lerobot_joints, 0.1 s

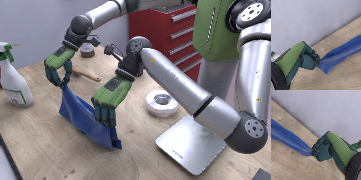R joints 84 2 -86 60 65 -46 25, 689 147 131, 14 11 -98, 76 63 18, 0, tips 16 32 123, 21 45 124, 4 44 124, -12 47 122, -28 49 109. L joints 42 52 -36 119 21 -105 73, 539 347 132, 14 11 -98, -75 -63 -18, 0, tips 15 -34 124, 22 -47 125, 4 -47 124, -12 -47 122, -28 -49 109. Camera 504 776 555, -11 -79 -60, -99 14 -1
{"right_j1.pos": 84.1, "right_j2.pos": 2.3, "right_j3.pos": -86.1, "right_j4.pos": 60.0, "right_j5.pos": 64.9, "right_j6.pos": -45.9, "right_j7.pos": 24.9, "right_grip.pos": 0, "right_thumb_x.pos": 15.6, "right_thumb_y.pos": 32.4, "right_thumb_z.pos": 123.1, "right_index_x.pos": 21.1, "right_index_y.pos": 45.4, "right_index_z.pos": 123.7, "right_middle_x.pos": 4.1, "right_middle_y.pos": 43.9, "right_middle_z.pos": 124.0, "right_ring_x.pos": -12.4, "right_ring_y.pos": 46.9, "right_ring_z.pos": 122.0, "right_little_x.pos": -27.9, "right_little_y.pos": 49.0, "right_little_z.pos": 109.1, "left_j1.pos": 41.9, "left_j2.pos": 51.9, "left_j3.pos": -36.5, "left_j4.pos": 119.3, "left_j5.pos": 20.9, "left_j6.pos": -105.3, "left_j7.pos": 72.9, "left_grip.pos": 0, "left_thumb_x.pos": 14.9, "left_thumb_y.pos": -34.3, "left_thumb_z.pos": 124.3, "left_index_x.pos": 21.8, "left_index_y.pos": -47.3, "left_index_z.pos": 124.7, "left_middle_x.pos": 3.5, "left_middle_y.pos": -46.9, "left_middle_z.pos": 124.1, "left_ring_x.pos": -12.5, "left_ring_y.pos": -47.0, "left_ring_z.pos": 121.9, "left_little_x.pos": -27.7, "left_little_y.pos": -48.7, "left_little_z.pos": 109.2}

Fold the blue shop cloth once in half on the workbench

{"right_j1.pos": 82.2, "right_j2.pos": 7.2, "right_j3.pos": -87.4, "right_j4.pos": 68.3, "right_j5.pos": 62.4, "right_j6.pos": -47.9, "right_j7.pos": 29.1, "right_grip.pos": 0, "right_thumb_x.pos": 16.2, "right_thumb_y.pos": 40.5, "right_thumb_z.pos": 120.8, "right_index_x.pos": 19.7, "right_index_y.pos": 39.6, "right_index_z.pos": 121.4, "right_middle_x.pos": 4.3, "right_middle_y.pos": 43.5, "right_middle_z.pos": 123.1, "right_ring_x.pos": -12.4, "right_ring_y.pos": 47.2, "right_ring_z.pos": 122.0, "right_little_x.pos": -27.8, "right_little_y.pos": 49.7, "right_little_z.pos": 109.1, "left_j1.pos": 38.3, "left_j2.pos": 51.0, "left_j3.pos": -37.5, "left_j4.pos": 123.4, "left_j5.pos": 20.7, "left_j6.pos": -108.1, "left_j7.pos": 76.6, "left_grip.pos": 0, "left_thumb_x.pos": 16.9, "left_thumb_y.pos": -49.5, "left_thumb_z.pos": 119.3, "left_index_x.pos": 20.2, "left_index_y.pos": -39.1, "left_index_z.pos": 121.5, "left_middle_x.pos": 4.0, "left_middle_y.pos": -44.4, "left_middle_z.pos": 122.8, "left_ring_x.pos": -12.5, "left_ring_y.pos": -47.7, "left_ring_z.pos": 121.9, "left_little_x.pos": -27.3, "left_little_y.pos": -48.8, "left_little_z.pos": 109.2}
